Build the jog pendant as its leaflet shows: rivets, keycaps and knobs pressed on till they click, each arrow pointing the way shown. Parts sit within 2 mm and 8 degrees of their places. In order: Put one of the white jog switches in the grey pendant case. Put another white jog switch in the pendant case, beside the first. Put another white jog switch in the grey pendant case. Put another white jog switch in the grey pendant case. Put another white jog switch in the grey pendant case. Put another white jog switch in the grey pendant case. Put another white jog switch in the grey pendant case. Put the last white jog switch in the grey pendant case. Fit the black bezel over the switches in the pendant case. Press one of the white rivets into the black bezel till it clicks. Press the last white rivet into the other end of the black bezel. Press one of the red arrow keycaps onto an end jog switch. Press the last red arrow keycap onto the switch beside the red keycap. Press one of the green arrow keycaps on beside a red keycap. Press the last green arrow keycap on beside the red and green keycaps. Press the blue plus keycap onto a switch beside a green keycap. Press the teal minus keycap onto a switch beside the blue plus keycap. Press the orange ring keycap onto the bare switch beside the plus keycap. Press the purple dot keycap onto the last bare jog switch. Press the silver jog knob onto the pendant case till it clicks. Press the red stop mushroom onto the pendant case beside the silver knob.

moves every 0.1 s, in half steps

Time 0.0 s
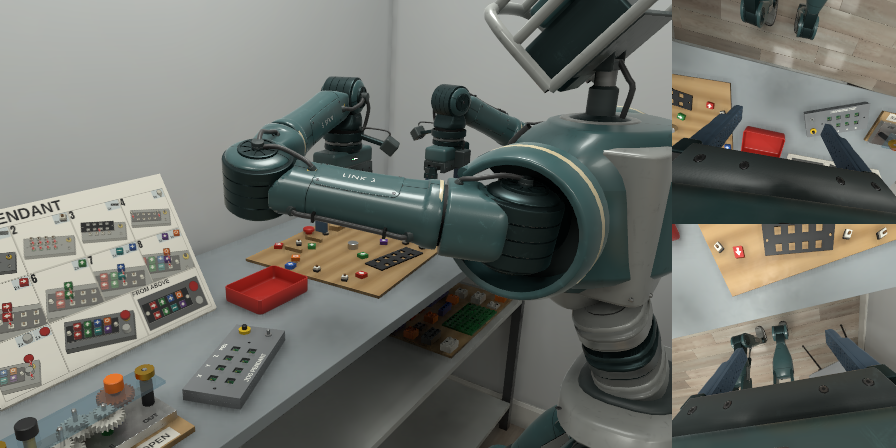C519 R556582538500600501562500579110e617559570 L501575488501600501439501421110e475538420

hold
B501499498
B503495492
B506490485
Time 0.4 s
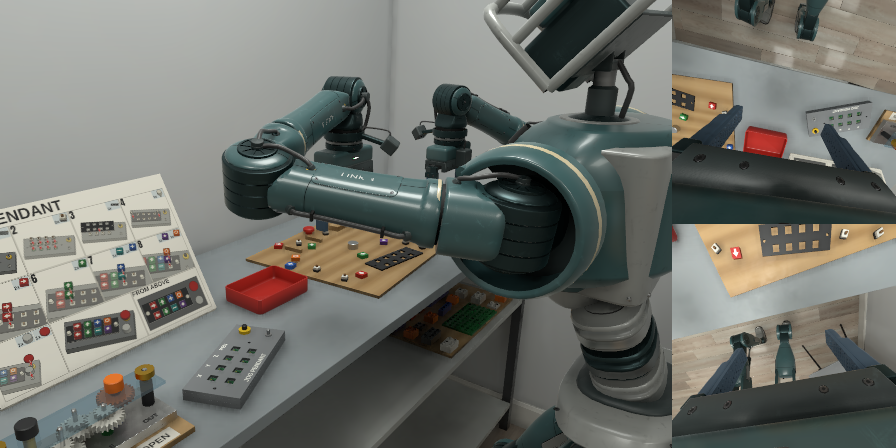C519 R558582539500600501563500578110e618559571 L502575491501600501438501422110e475538422

B508485477
B511481469
B514477462
B516473456
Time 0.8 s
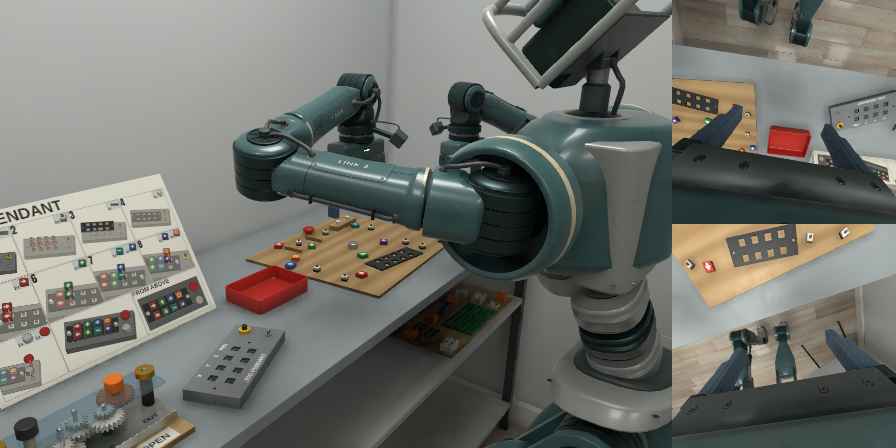C519 R569582552500600501570500571110e630559577 L509575509501600501431501428110e475538441

B517469451
B519466446
B520464443
B521462440
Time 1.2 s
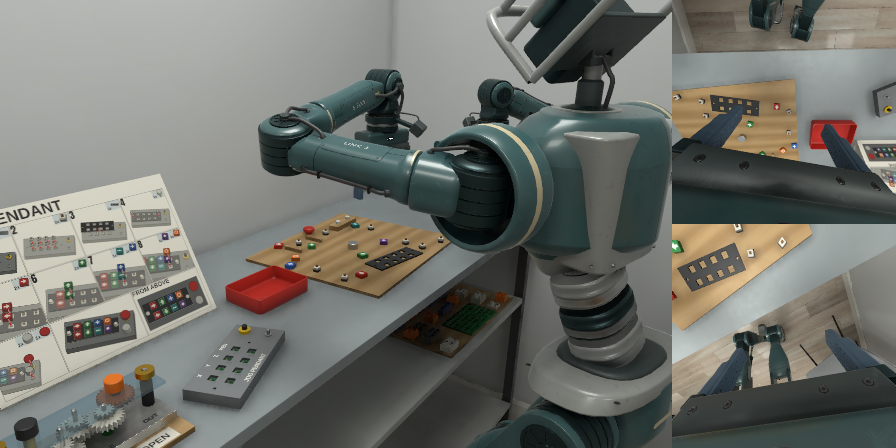C519 R590582572500600501581500559110e654559586 L524575539501600501420501440110e479538476

B521461438
B521460437
B521460438
B521461438
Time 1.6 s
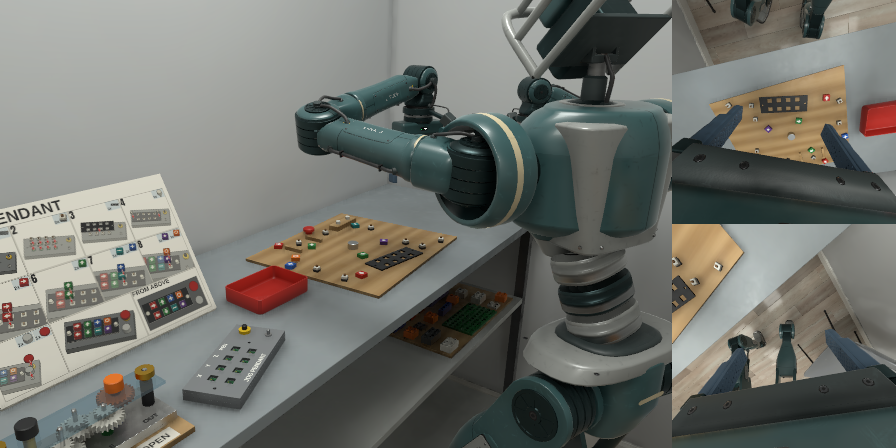C519 R615582587500600501589500546110e683559591 L544575565501600500411501454110e491538515

B521462440
B520465443
B518467448
B516471454
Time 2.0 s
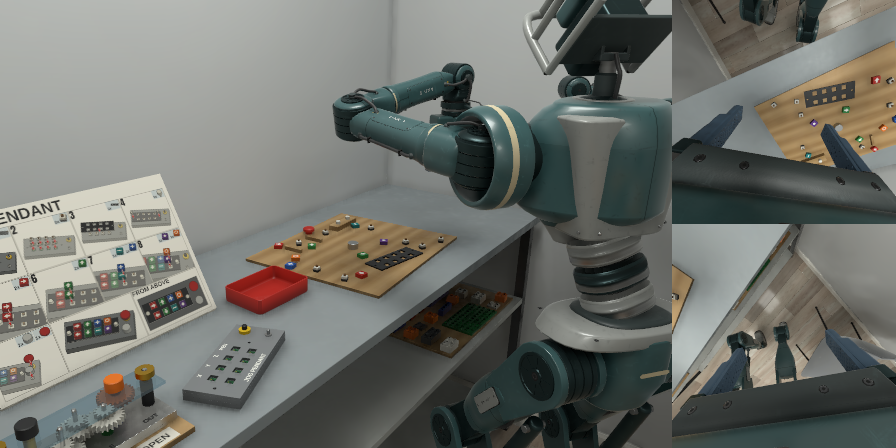C519 R643582599500600501595500530110e711559591 L569575589501600500405501470110e509538548

B515474459
B513478464
B510483471
B507487479
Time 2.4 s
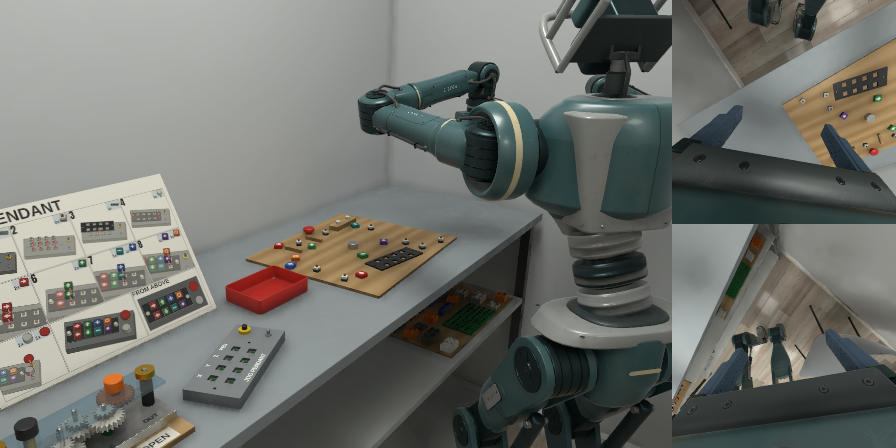C519 R663582604500600501598500519110e728559589 L589575603501600500402501481110e522538568

B505492487
hold
hold
hold
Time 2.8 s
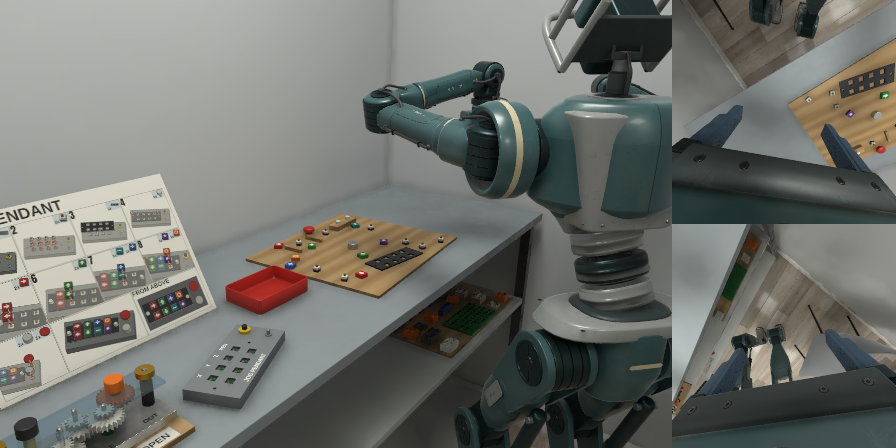C519 R665582604500600501599500517110e732559588 L591575605501600500402501482110e526538572

hold
hold
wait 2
E502500
E515500
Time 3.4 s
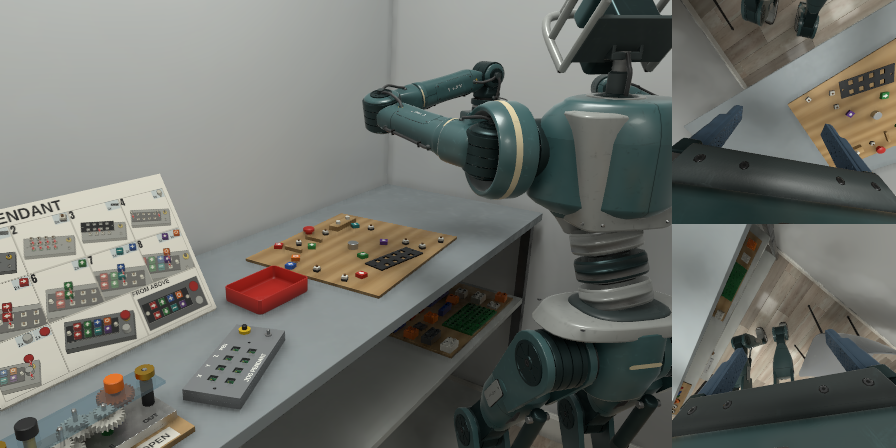C519 R665582604500600501599500517110e732559588 L591575604501600500402501482110e526538572

E541500
E573499
E606499
E631499
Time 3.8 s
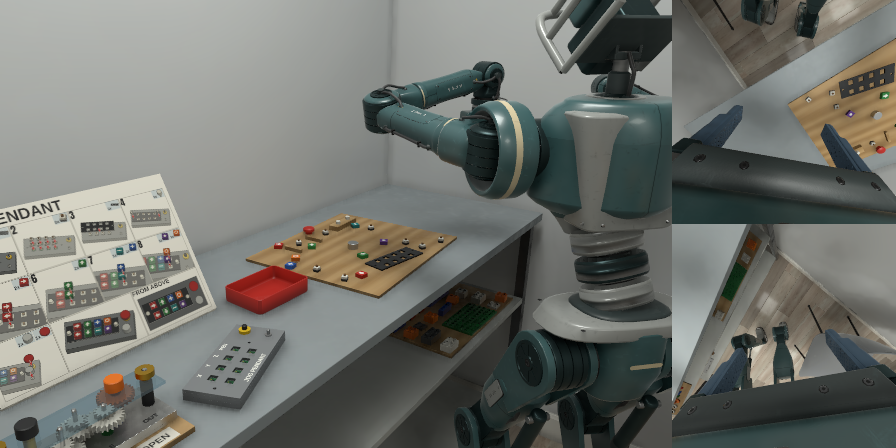C519 R665582604500600501599500517110e732559588 L591575604501600500402501482110e526538572

E648499
E653498
E645498
E628499
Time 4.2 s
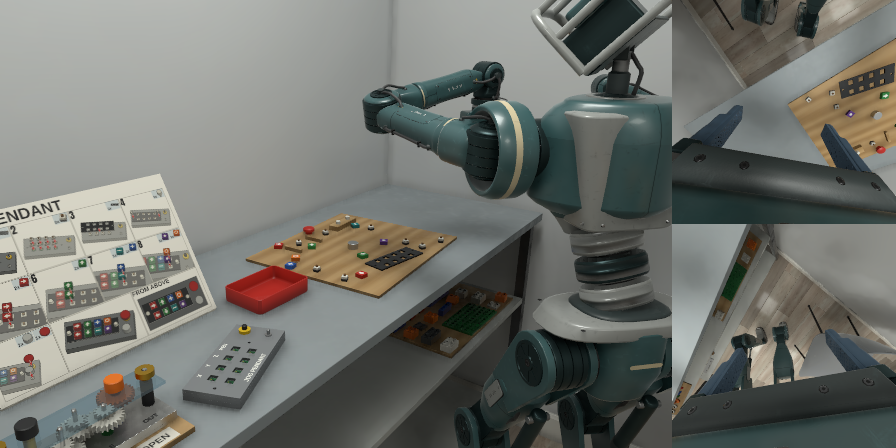C519 R665582604500600501599500517110e732559588 L591575604501600500402501482110e526538572

E601499
E567499
hold
hold
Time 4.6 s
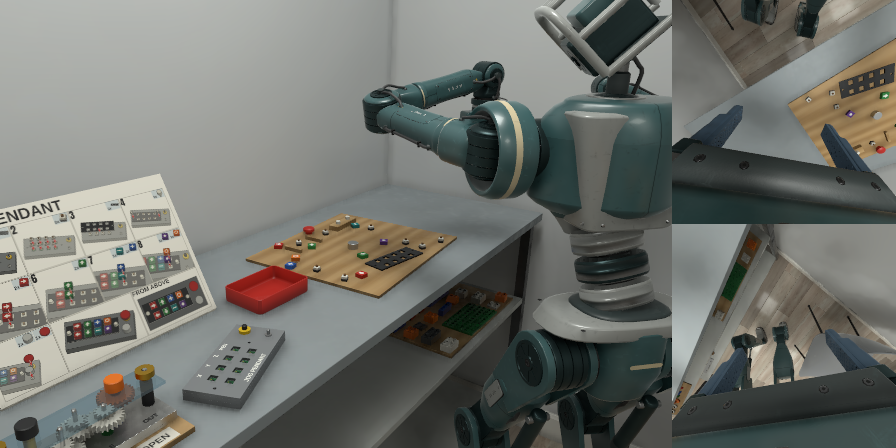C519 R665582604500600501599500517110e732559588 L591575604501600500402501482110e526538572

hold
hold
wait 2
L498498500
L493492497500498500500
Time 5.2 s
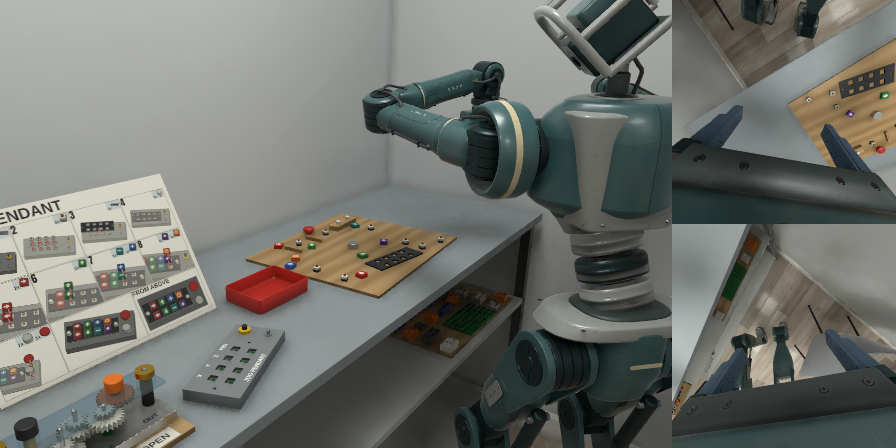C519 R665582604500600501599500517110e732559588 L591575604501600500402501482110e526538572

L482480491500492500500e485474484
L458458481500482500500e465446461
L434438469500474500500e451434441
L416432462500468500500e443442427
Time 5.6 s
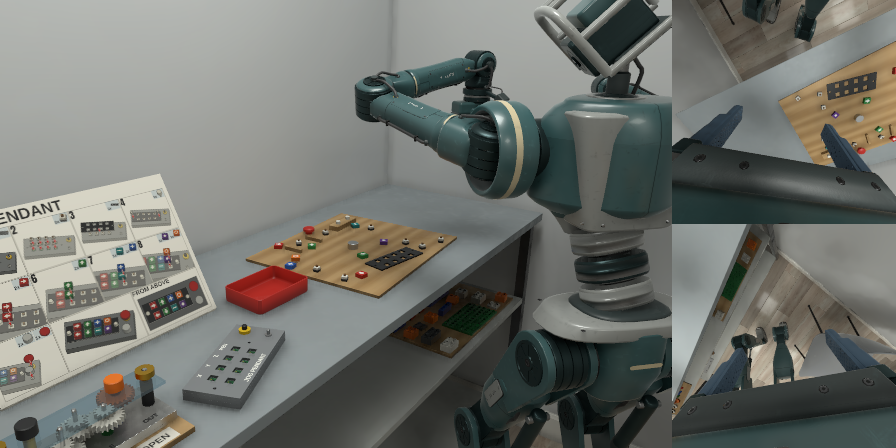C519 R665582604500600501599500517110e732559588 L585569602501600501404501474110e519529564

L410440459500466500500e444458420
L410462459498464502500e444482422
L408482459498464502500e447504426
L408496459498464500500e448516424
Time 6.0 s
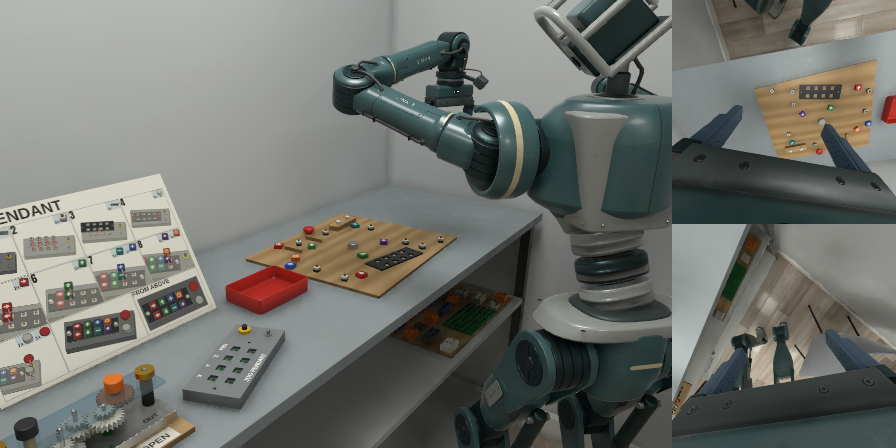C519 R665582604500600501599500517110e732559588 L564558592500600501415501447110e507525548

L408500459500464500500
L410500459500464502500
L410500461498464502500
L414498462498468500500
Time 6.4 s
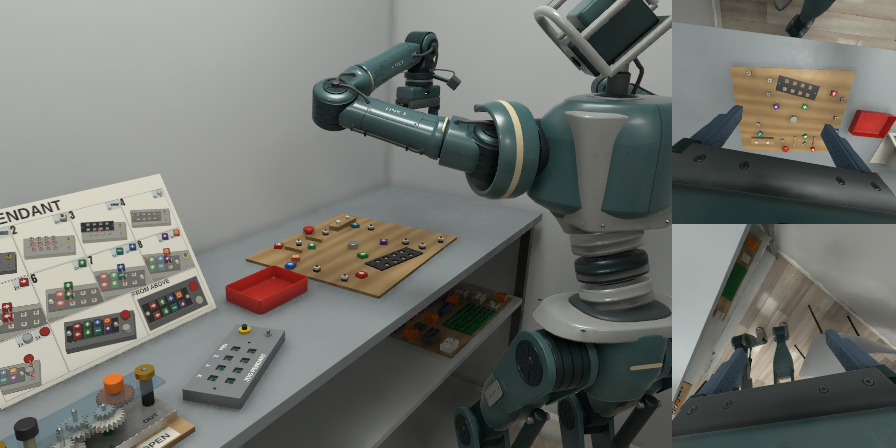C519 R665582604500600501599500517110e732559588 L544558583500600501432501427110e497530531

L423498466498470500500
L447500477500480502500
L471500487500490502500
hold
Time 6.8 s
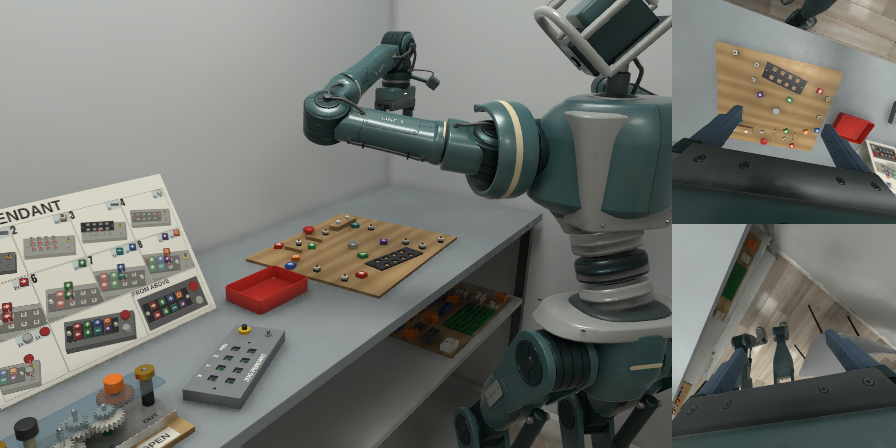C519 R665582604500600501599500517110e732559588 L533558578500600501444501417110e494535521

L498500498500498500500
hold
hold
hold
L505508503
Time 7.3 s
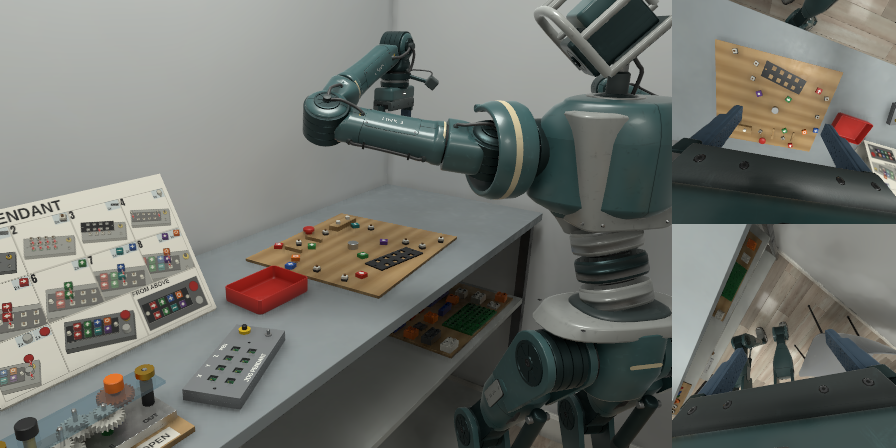C519 R665582604500600501599500517110e732559588 L532558577500600501445501417110e494535521

L512520508498498500500
L523540518498494500500
L535556526500492500460
L542566529502492500460e504504526
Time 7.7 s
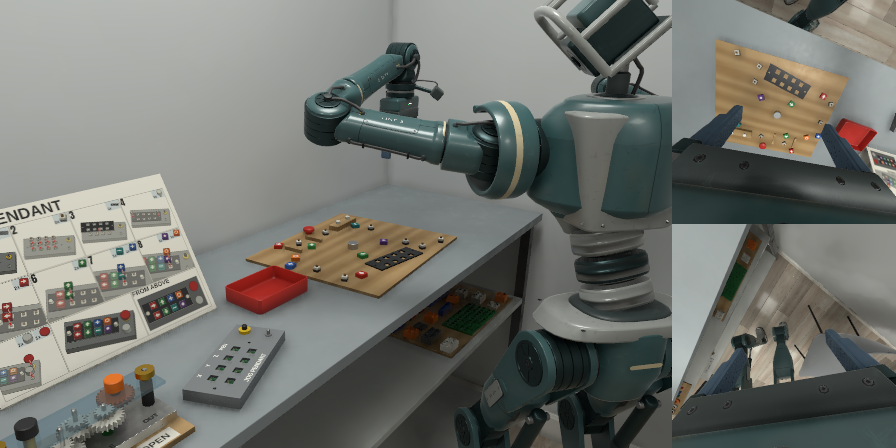C519 R665582604500600501599500517110e732559588 L536566581500600500448500415109e495536524

L544568531502492500460e507500531
L546568533500490500460
L547568535500490500460
L547570535500490500460
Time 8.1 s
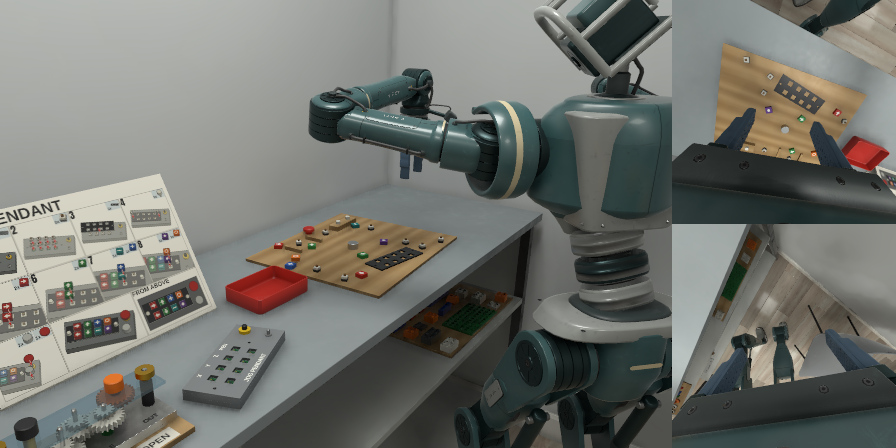C519 R665582604500600501599500517110e732559588 L546580588499600500454499411073e497536533

L544570533502490500460
L544570533502490500466
L546568533502490498500
L546568533500492498500
